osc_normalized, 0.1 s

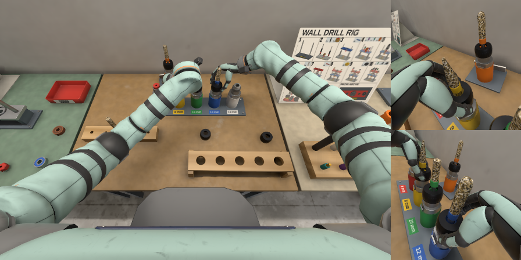R 576 -92 924, -29 37 -88, 80 61 0, 41, tips 13 11 105, 20 65 105, 5 65 106. L 575 75 927, 44 -18 -88, -36 -93 1, 43, tips 12 -11 105, 20 -68 106, 5 -66 106. Base. Head 0 56. Camera 107 -2 1395, 48 0 -88, 0 -100 0

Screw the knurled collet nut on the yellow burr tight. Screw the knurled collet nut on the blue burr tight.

[0.000, 0.000, 0.000, 0.000, 0.000, 0.000, 0.38, 0.000, 0.009, 0.000, -0.006, 0.028, 0.001, 0.000, 0.017, 0.000, 0.002, 0.000, -0.003, -0.012, 0.009, -0.013, 0.02, -0.002, 0.028, 0.000, 0.000, 0.018, 0.000, 0.001, -0.012, 0.002, 0.000, 0.000, 0.000, 0.000, 0.000]
